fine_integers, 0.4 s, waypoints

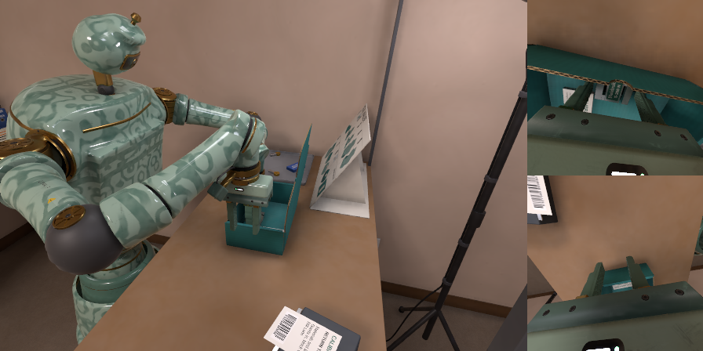R 528 -138 168, 0 1 -100, -100 1 0, 40. L 476 98 26, 0 0 -100, 0 100 0, 73. Base. Camera 696 -619 565, -22 85 -47, 97 26 0
52819,-13768,16750,-22118,22268,85,3999,47569,9846,2622,18,-31395,20,7330,0,0,0

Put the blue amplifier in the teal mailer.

52811,-13750,16759,-22117,22265,79,3999,47558,12365,10938,673,-31410,36,7330,2,2,1
